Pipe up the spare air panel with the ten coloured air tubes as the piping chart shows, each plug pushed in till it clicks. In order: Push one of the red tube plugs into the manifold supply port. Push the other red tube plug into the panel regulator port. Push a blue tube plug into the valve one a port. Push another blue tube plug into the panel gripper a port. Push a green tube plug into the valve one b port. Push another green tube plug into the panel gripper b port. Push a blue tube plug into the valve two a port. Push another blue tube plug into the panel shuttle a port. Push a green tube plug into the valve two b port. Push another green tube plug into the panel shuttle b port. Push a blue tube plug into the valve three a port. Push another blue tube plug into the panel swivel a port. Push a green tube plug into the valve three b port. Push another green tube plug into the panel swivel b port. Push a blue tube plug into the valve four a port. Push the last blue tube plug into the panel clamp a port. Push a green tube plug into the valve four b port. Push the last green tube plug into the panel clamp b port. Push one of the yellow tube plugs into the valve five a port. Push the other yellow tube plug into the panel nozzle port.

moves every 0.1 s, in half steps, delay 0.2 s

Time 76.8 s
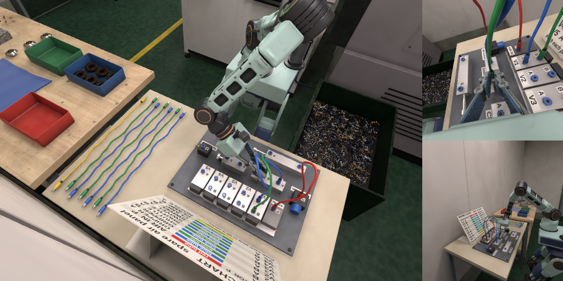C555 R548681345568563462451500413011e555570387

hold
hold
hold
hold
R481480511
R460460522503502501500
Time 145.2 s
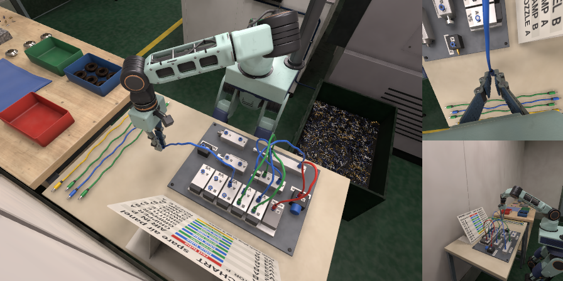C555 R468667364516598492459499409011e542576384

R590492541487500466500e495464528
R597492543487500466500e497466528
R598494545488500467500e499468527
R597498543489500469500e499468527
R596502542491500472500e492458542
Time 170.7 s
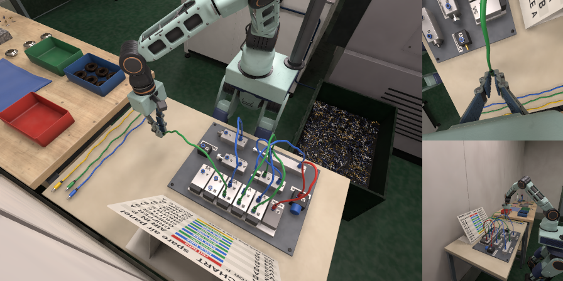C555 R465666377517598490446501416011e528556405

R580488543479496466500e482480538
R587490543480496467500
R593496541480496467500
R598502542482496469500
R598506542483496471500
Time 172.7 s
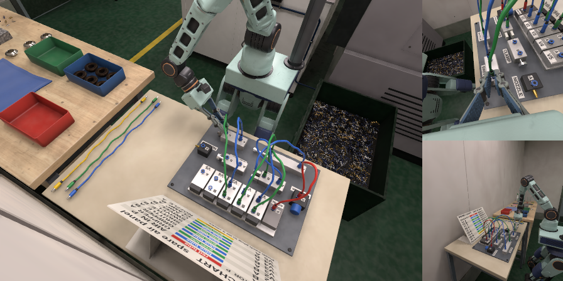C555 R516680391563569464451500413011e517555413

R500526500e479506512
Re494504502
R500512500
R498506501
R498504501
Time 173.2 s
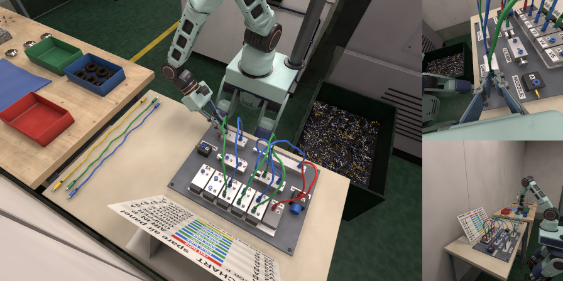C555 R517681391563568463451499413011e512556417

hold
hold
R498504501503500501514
R498504501503500501511
hold
hold
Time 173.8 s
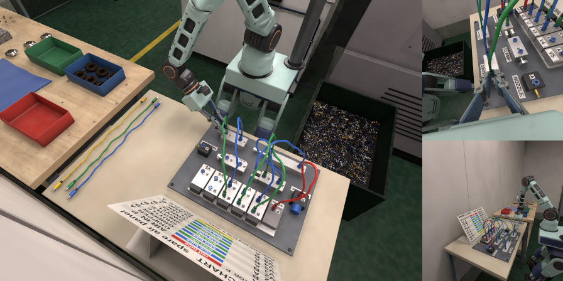C555 R516681391563569464451500413014e513555417

hold
hold
R482480510
R465458519501500502500
R455454526511508505500
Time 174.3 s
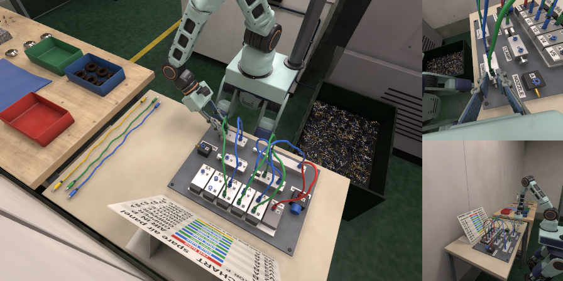C555 R516681391563570465451501413022e514554418

R452460525521514505500
R454470521526518507500
R459480518529520507500
R465486516530520509500
R468488517530520509500
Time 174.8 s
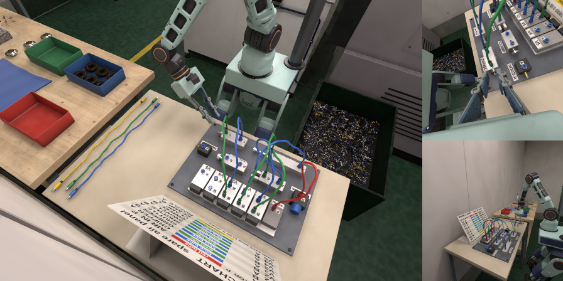C555 R502670398554579471439512422022e521547425

R465488516528520510500e527492497
R464488515527520508500
R464490515529520507500
R463492517530522509500
R463494517530522509500
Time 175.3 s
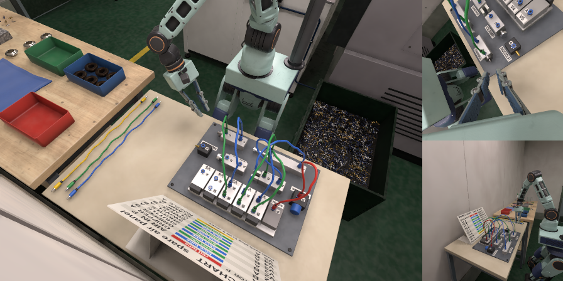C555 R492668403543589485424526440022e527545424

R461496517530520509500
R461500517530520509500
R461502517530520509500
R462502518527520508500
R459504518528520510500
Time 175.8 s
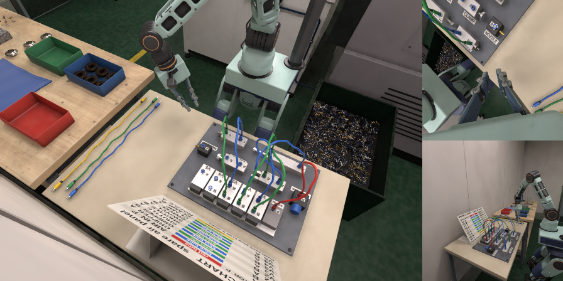C555 R483667407535594501413533463022e529548418

R459506518530520509500e494534448
R460508515530522509500e491542443
R457510515530522509500
R458510516530520509500
R459512518530520509500
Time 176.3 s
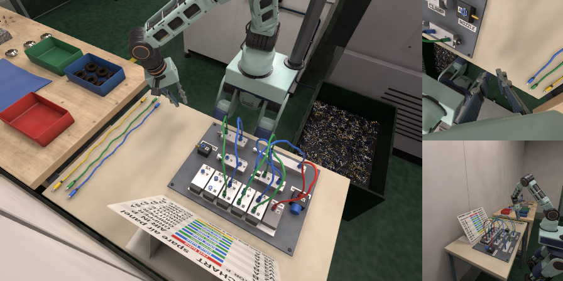C555 R472669413530593520406532490022e526557405

R459514518528520510500
R457516519528520510500
R455516523530522509500
R456518520529520507500
R456520517528520510500e464574464
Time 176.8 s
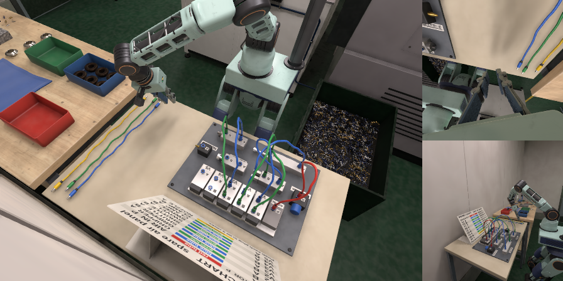C555 R460672418528587540404524516022e519572394

R456522517528520510500e464578469
R455526519528520510500
R455532523527520508500
R459536525524518508500
R474540522519512507500
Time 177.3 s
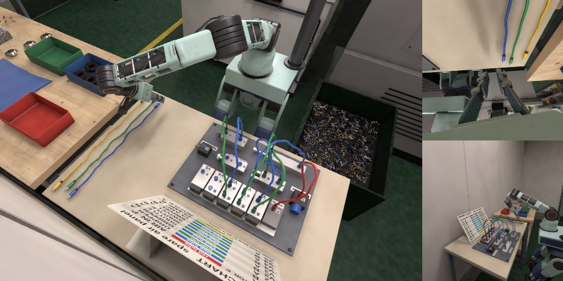C555 R448678424531576556408508539022e507593387

R490540517511506505500
R498526508504502502500
hold
hold
R500500500
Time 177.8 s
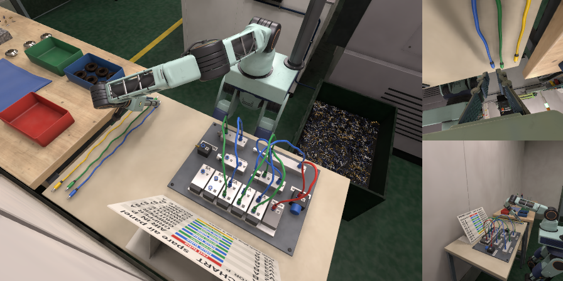C555 R443686429534570563412500547022e502602387

R499504503
R502518511497502502500
R505532521495504503500
R506536520497504502500e494512499
R505532514e498516497
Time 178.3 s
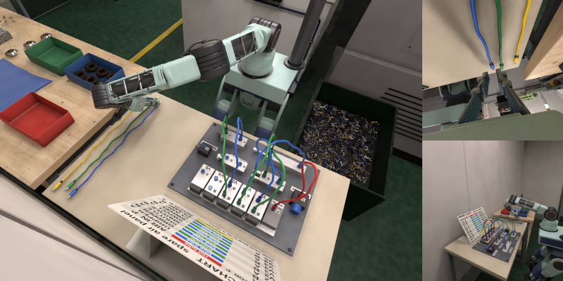C555 R443689430534572561412500548022e501602387

R503518505e501510497
R501506502
hold
R500500500500500500478
hold
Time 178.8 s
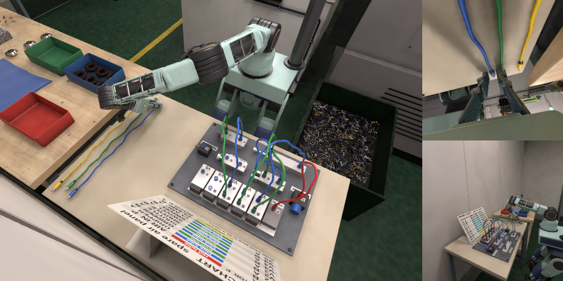C555 R444694433534572560413500549022e501605387

hold
hold
hold
hold
hold
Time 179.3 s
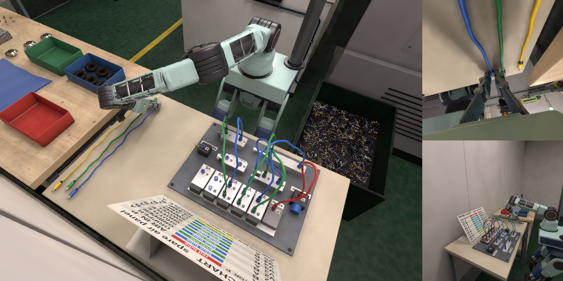C555 R444694433534572560413500549011e501605387

hold
R501482502498500501500
R501464504497500502500
R505450511491500504500
R510446518486500507500
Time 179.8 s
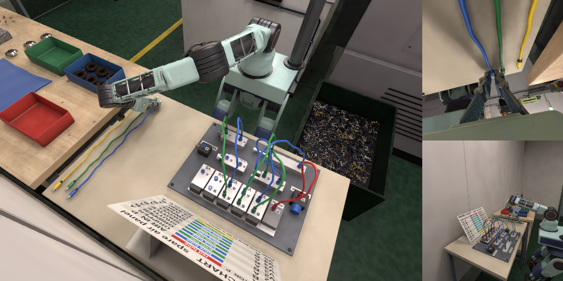C555 R444690433533573559413500549011e502601387

R511450519486500507500e528434510
R510464515490500507500e522454507
R504482507495500503500e513474505
R501494502498500501500e504494502
hold
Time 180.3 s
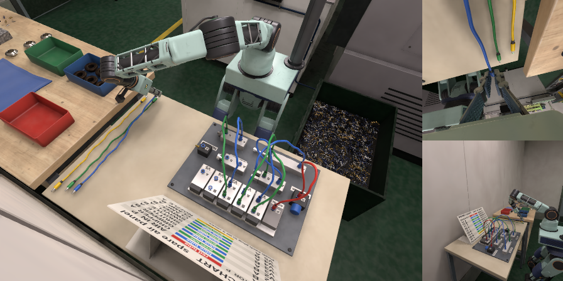C555 R446680437528581551413500549011e508587390

R500500500
hold
hold
R510496493492496498500
R522490485483490500500
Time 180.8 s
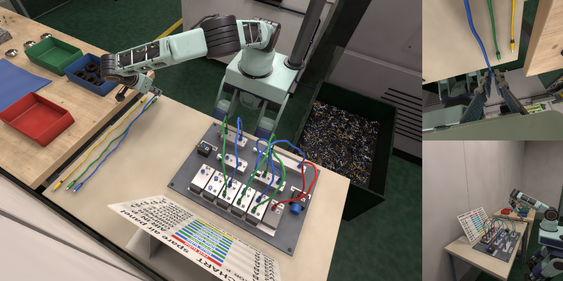C555 R446680437529581551413500549011e508587390

R533482478476484500500
R540480473470480498500
R542480469469480497500
R543480467467480498500e541428540
R543480464467480498500e539436544
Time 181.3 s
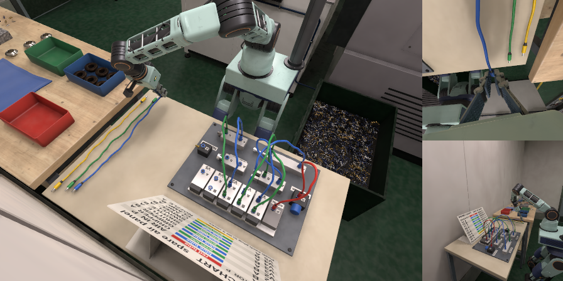C555 R455676430523591535407510535011e517570396

R543482464469480497500
R543482459469480497500
R542480455469480497500
R542478452467480498500
R543480449467480498500
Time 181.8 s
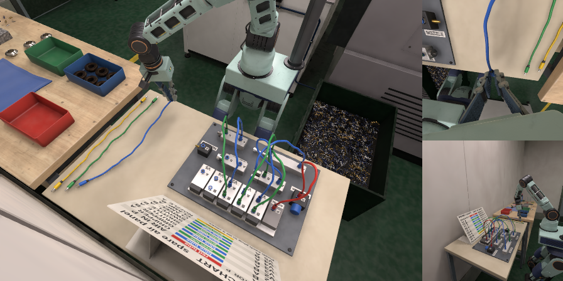C555 R468670418520598508402519509011e527553410

R541482443469480497500e520468547
R541484439469480497500e514476539
R539486433466480496500e511480538
R537486434466482496500e506484534
R536488428466480496500
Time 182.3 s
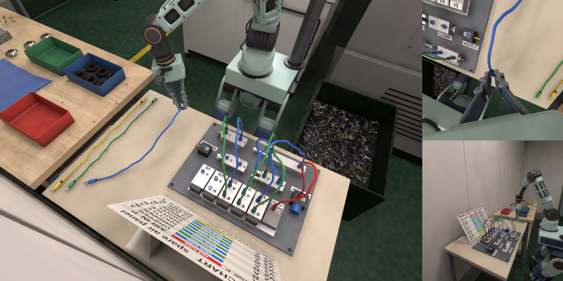C555 R479665401523596483403520484011e533544423

R535492423467480498500
R533494420467480498500
R533496417467480498500
R534498414467480498500
R535502409466480499500
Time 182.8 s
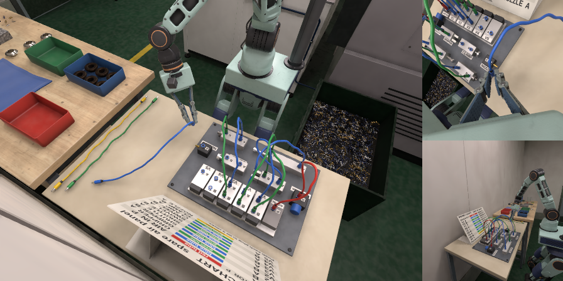C555 R488663381529588463408515463011e532543426

R536502406467482498500e485518467
R539504401467482498500
R542510404473484499500
R541518414477488498500
R541528429487492499500
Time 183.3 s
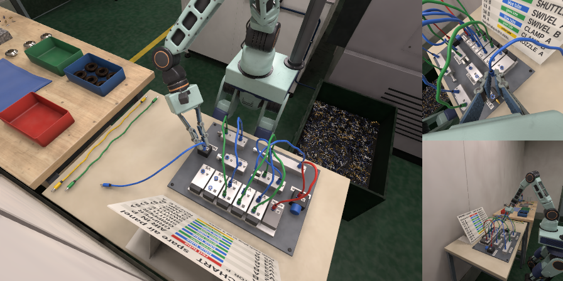C555 R498664355539575446417503445011e528548418

R536536447494498499500
R525536469
R509530489
R502518499
hold
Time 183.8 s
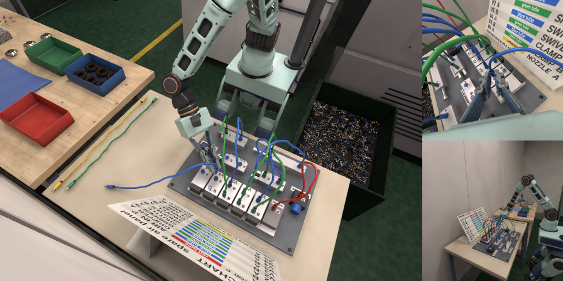C555 R506672343541571443419500442011e526553410

hold
hold
hold
hold
hold
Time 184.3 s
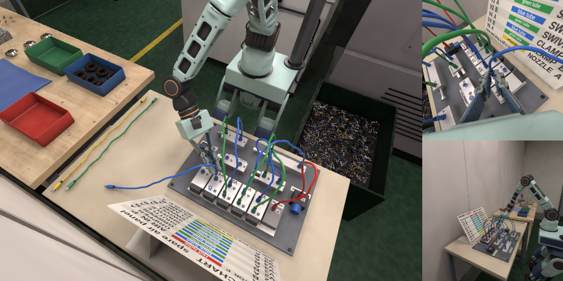C555 R506673343541571443418500442011e526554410

hold
R500508500493498497500
R497514499488498496500
R497518499489500495500
R498518501493502497500
R500524500e490518482
R500526500
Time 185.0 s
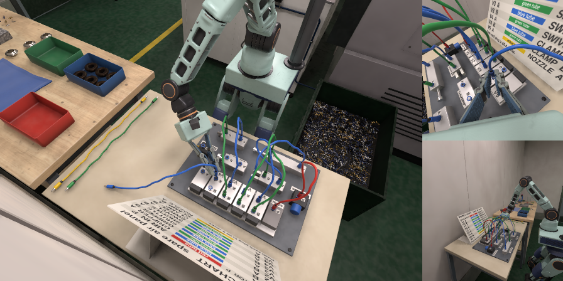C555 R506676343543565438419499442011e521557407

R498534501
R498532501503500501500
R497530499
R498520501
R498508501
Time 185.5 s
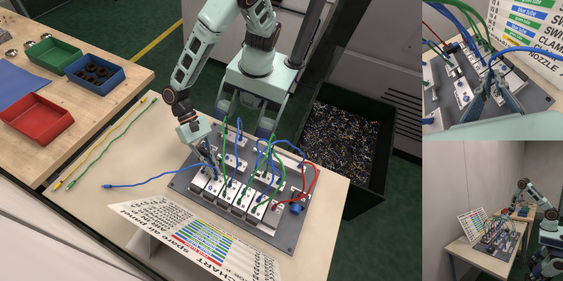C555 R506680343545563436419498441011e518561404

R498498501
R498496501
hold
hold
hold
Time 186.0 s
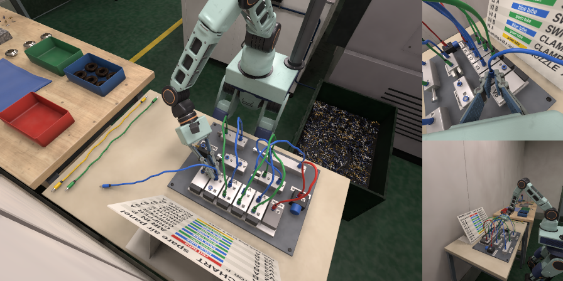C555 R506680343544565438419499442011e520560405

hold
R497496502500500500514
R497496502500500500511
hold
hold
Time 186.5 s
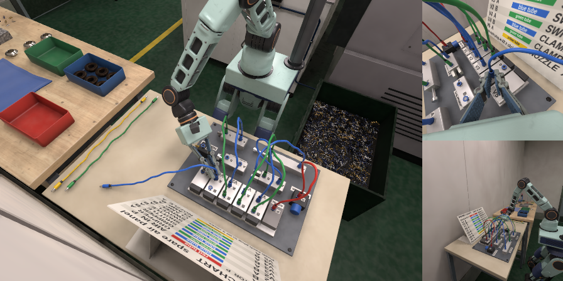C555 R506679343544565438419499442015e520560405

hold
hold
R490480517
R472460531501498502500
R451452528506492513500
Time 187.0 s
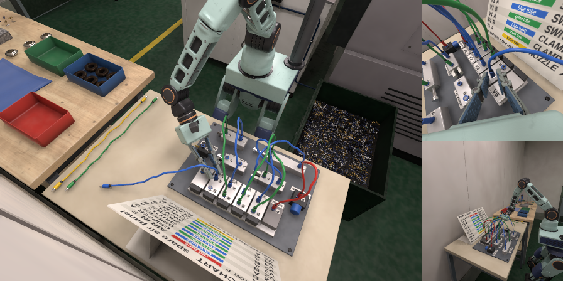C555 R504676345544565438419499442022e520559406

R440460514510486522500
R440472500513484527500
R439478493515482529500
R438482491516480530500e522504485
R435484493516480530500
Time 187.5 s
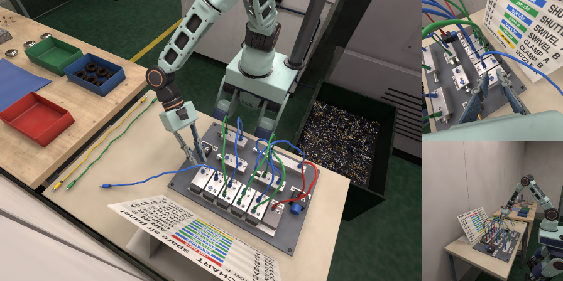C555 R491668347537578449427490432022e524554411

R437486492516482530500
R436488490516482530500
R437490489516482530500
R434492491516482530500
R437494492514482532500
